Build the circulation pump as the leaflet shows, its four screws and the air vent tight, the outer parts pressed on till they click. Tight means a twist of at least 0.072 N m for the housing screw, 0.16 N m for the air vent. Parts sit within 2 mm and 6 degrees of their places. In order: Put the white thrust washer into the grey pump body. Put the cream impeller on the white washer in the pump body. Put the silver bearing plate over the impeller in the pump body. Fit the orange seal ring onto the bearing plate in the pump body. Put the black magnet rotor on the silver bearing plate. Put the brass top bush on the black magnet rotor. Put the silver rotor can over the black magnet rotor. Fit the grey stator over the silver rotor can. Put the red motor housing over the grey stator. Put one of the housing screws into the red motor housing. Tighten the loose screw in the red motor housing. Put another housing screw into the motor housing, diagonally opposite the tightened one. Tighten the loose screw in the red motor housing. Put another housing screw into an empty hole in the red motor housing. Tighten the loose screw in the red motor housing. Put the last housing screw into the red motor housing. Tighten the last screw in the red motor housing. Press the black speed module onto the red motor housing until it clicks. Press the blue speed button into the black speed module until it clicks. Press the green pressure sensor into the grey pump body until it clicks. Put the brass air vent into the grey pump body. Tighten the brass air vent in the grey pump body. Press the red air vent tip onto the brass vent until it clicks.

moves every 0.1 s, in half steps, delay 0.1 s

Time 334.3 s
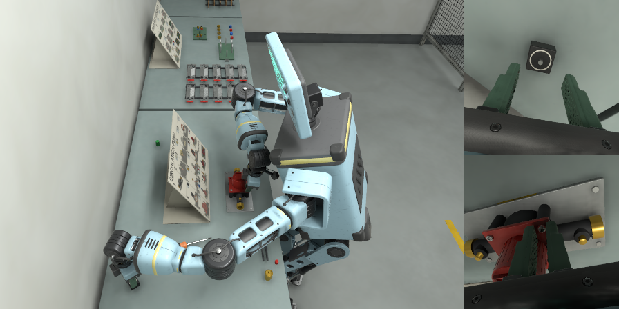C544 R529792502487598511504512401012e520721570 L426793400500600500562500421050e502735387

hold
R500504500496502495500
R500510500492502491488
hold
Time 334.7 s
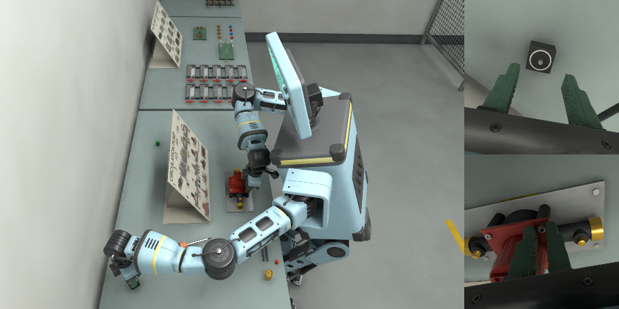C544 R529792502488599510506511401012e520721571 L426793400500600500562500421050e502735387

hold
hold
R500502500500506500500
R500502500495546504500e500498500
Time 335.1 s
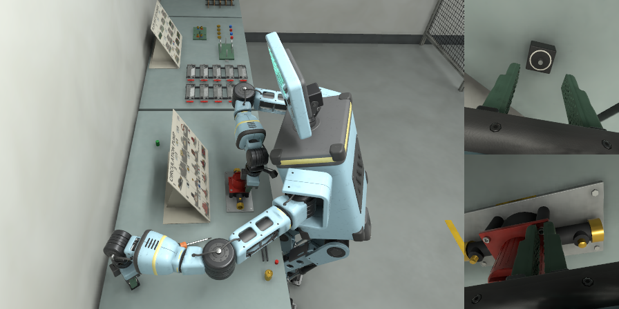C544 R529793502490599508505508401007e520723572 L426793400500600500562500421050e502735387

R500502500492588507500
R500502500491606508500
R500502500489610509500
R502502499488610510500
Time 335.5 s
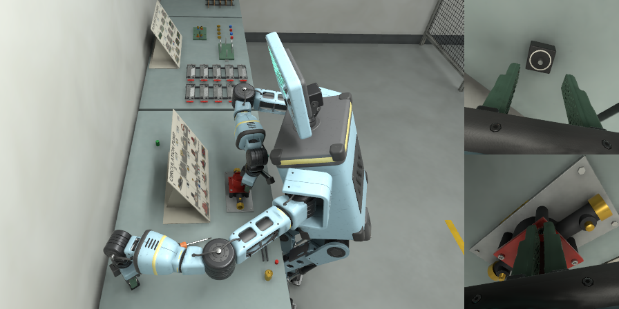C544 R529793502491599509453503412007e520723572 L426793400500600500562500421050e502735387

R502502499489608509500
R500502500489610509500
R500502500489610509500e500510503
R500502500489610509500
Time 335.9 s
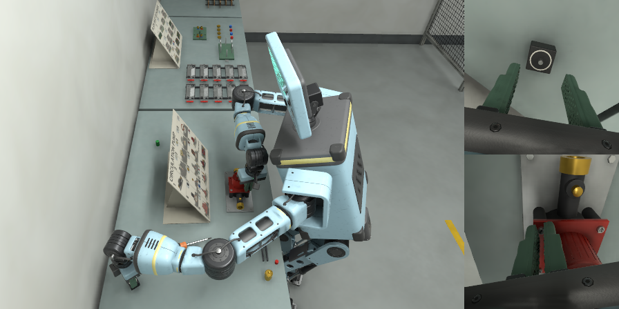C544 R529793502491599508403494476007e520727573 L425793400500600500562500421050e502735387

R499502498491610511500
R499502498491610511500
R499502498489610512500
R499502498491610511500
